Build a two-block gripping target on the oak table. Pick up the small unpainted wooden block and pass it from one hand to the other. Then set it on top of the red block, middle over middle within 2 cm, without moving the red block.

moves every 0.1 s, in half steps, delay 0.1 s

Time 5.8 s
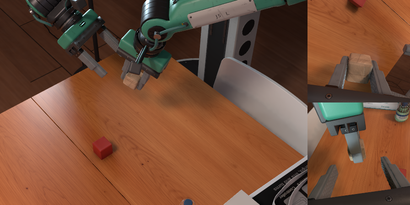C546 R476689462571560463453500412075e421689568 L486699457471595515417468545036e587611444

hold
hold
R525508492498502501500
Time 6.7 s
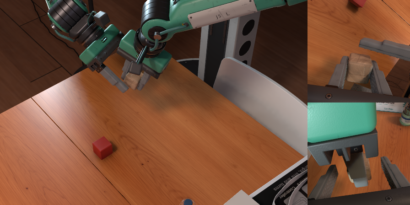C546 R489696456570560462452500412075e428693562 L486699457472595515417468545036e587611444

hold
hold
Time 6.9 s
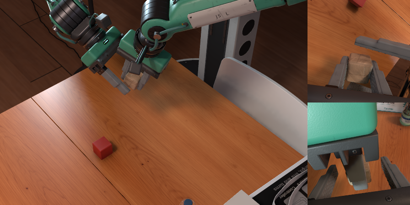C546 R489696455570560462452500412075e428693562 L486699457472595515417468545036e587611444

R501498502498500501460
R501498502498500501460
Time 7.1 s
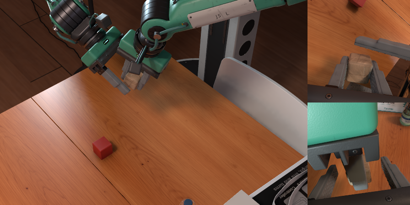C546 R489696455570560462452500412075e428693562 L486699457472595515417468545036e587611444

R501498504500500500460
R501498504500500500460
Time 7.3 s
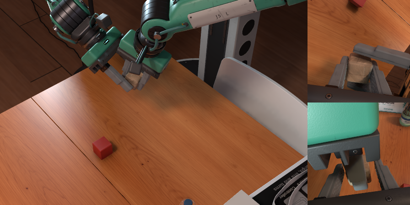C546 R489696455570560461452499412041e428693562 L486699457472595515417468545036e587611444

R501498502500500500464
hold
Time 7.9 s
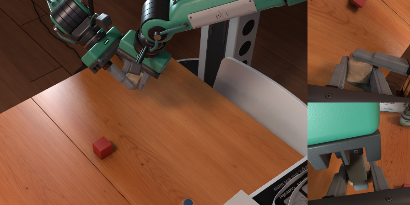C546 R490696455570560461452499412035e428693562 L486699457472595515417468545036e587611444

hold
hold
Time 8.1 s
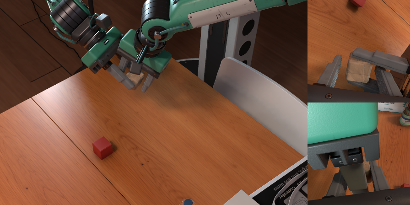C546 R490696455570560461452499412035e428693562 L486699457472595515417468545059e588611444

L503488501
L508468498e517504501
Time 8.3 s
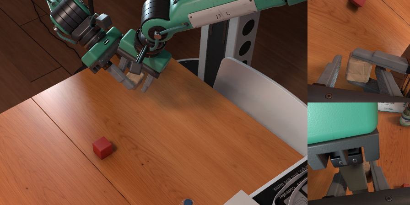C546 R490697455570560461452499412035e429693562 L486699457472595515417468545059e588611444

R493498498499504498500 L515448495
R483500487496508495500 L521434493
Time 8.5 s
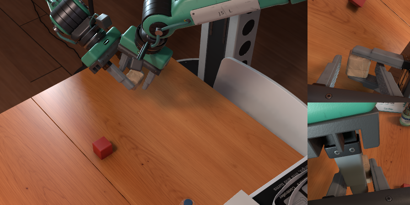C546 R489697455570560461452499412035e429693562 L487695456472595515417468545059e589611445

R467506471493512490500 L523424493
R452512456489516487500 L522422491
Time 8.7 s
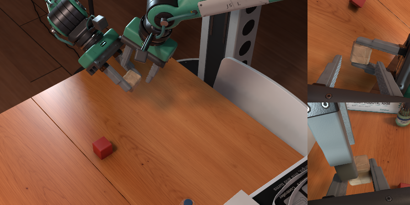C546 R487697453570558458449499414035e429694562 L489688455471595515417468545059e594611446

R443524447488520487500 L520434491500500500500
R437532442488520487500 L513456496
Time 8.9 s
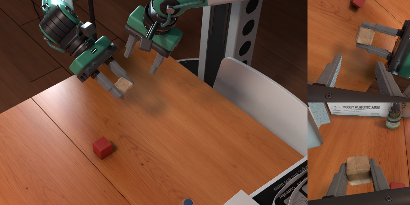C546 R481699447570552452444499417035e430696562 L491680454471595515417468545059e598610447

R441548446489520487500 L508474499
R444560451489520487500
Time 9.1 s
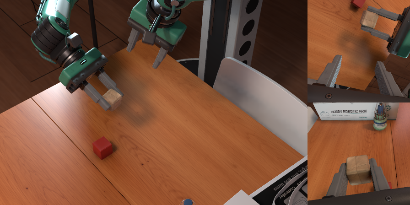C546 R475703441569547445438499421035e432699562 L493676453471595515417467545059e600610448

R458568461488522487500e528538504
R473566475488522487500e525544511
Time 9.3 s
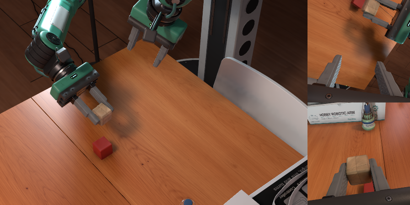C546 R469710436567541438433499426035e435702562 L493676453471595515417467545059e601610448

R484556488490518488500
R492540496493514490500
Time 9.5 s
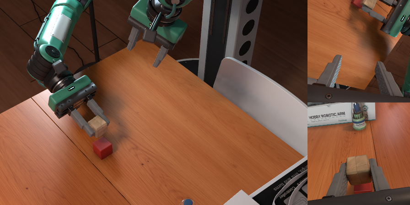C546 R467717433564535432427500431035e437706563 L493676453471595515417468545059e601610448

R497522499494510494500
R501508502
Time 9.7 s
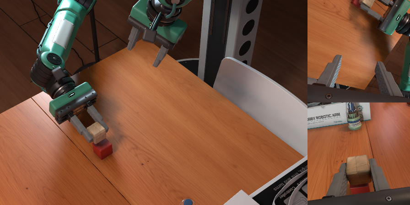C546 R466721433562531428424501435035e439711565 L493676453471595515417468545059e601610448

hold
R501498504
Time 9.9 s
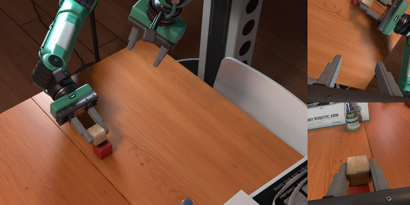C546 R466721433561531427423500436035e440712565 L493676453471595515417468545059e601610448

hold
R503498503
R507500502
R509502501
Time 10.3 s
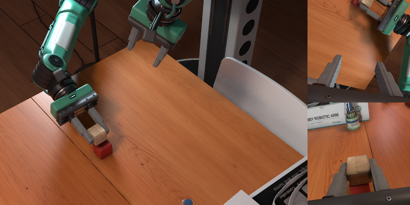C546 R467721433561531427423500436035e440712565 L493676453471595515417468545059e601610448

R509504501
R507504502
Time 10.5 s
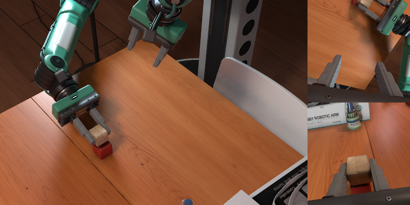C546 R468722432561531427423500436035e441713565 L493676453471595515417468545059e601610448

R505504503
R505506503
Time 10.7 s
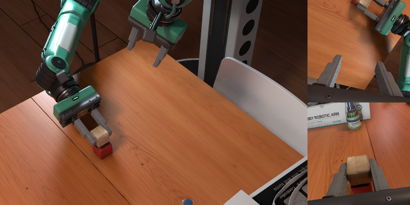C546 R468723432561531427423500436035e441713565 L493676453471595515417468545059e601610448

R503506503
R503506501
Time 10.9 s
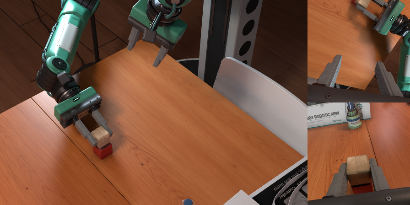C546 R469724432561531427423500436035e442713565 L493676453471595515417468545059e601610448

R501508502
R501508502
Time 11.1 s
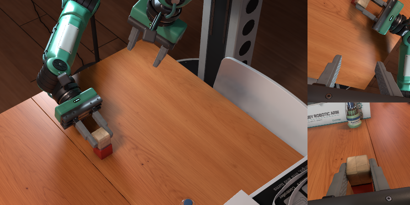C546 R469725432561531427423500436035e442714565 L493676453471595515417468545059e601610448

R501498502
hold
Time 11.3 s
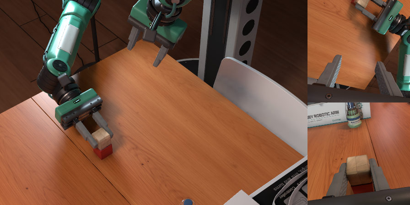C546 R469725432561530427423500436035e443714565 L493676453471595515417468545059e601610448

hold
R499498504
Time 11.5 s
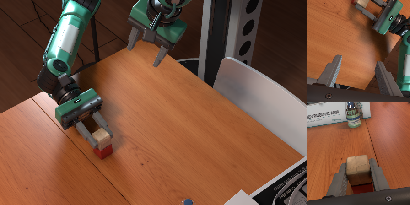C546 R469725432561531427423500436035e442714565 L493676453471595515417468545059e601610448

hold
hold
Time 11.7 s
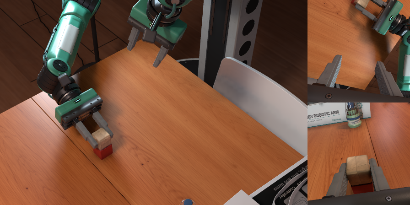C546 R469725432561530427423500436035e442714565 L493676453471595515417468545059e601610448

R501498502500500500540
hold
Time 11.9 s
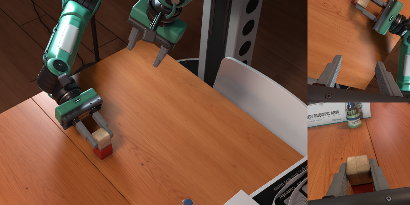C546 R469725432561530427423500436036e442714565 L493676453471595515417468545059e601610448

hold
hold
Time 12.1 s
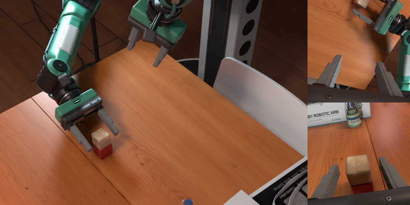C546 R469725432561531427423500436075e442714565 L493676453471595515417468545059e601610448

R499496504
R488490516
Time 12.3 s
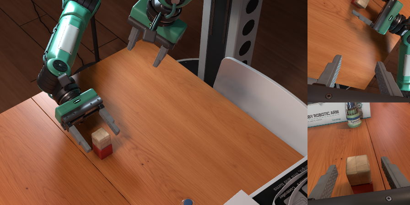C546 R469725432561531427423500436075e442714565 L493676453471595515417468545059e601610448

R475482533
R463468548506500504500
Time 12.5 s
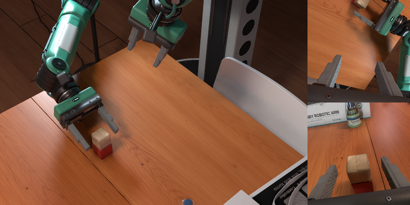C546 R467724434561531427423500436075e442714566 L493676453471595515417468545059e601610448

R454456554511500509500
R454442554516500516500
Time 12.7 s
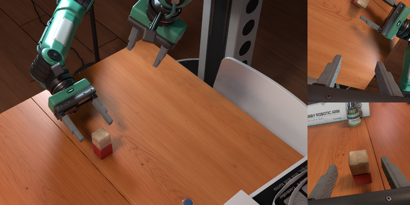C546 R463721439560534428423500436075e437715570 L493676453471595515417468545059e601610448

R461436548521500519500
R473438534520500517500
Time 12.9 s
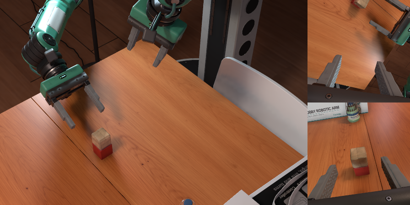C546 R458715445558542430423500436075e430711574 L493676453471595515417468545059e601610448

R484448522516500512500
R494470513509498508500
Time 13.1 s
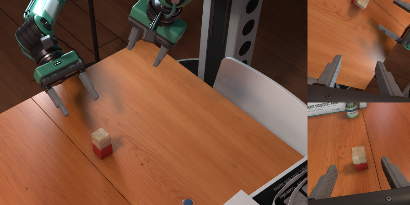C546 R456709448555550433423500436075e424705575 L493676453471595515417468545059e601610448

R498486507503498503500e490480495
hold
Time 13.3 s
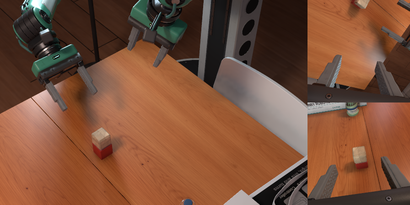C546 R455706448555553435423500436075e422701574 L493676453471595515417468545059e601610448

R499498503
hold
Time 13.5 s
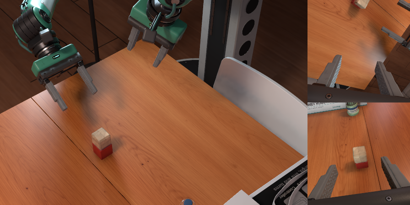C546 R455706448555553435424500436075e421700574 L493676453471595515417468545059e601610448

hold
hold
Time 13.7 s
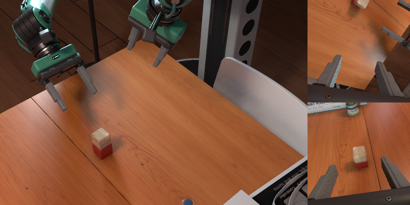C546 R455706448555553435424500435075e421700574 L493676453471595515417468545059e601610448

hold
hold
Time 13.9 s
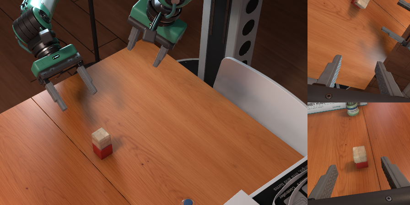C546 R455706448555553435424500435075e421700574 L493676453471595515417468545059e601610448

hold
hold
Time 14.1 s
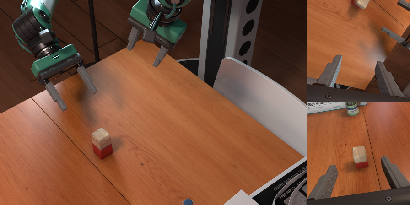C546 R455706448555553435424500435075e421700574 L493676453471595515417468545059e601610448

hold
hold
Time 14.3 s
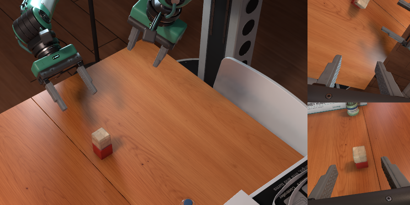C546 R455706448555553435424500435075e421700574 L493676453471595515417468545059e601610448

hold
hold
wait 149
done
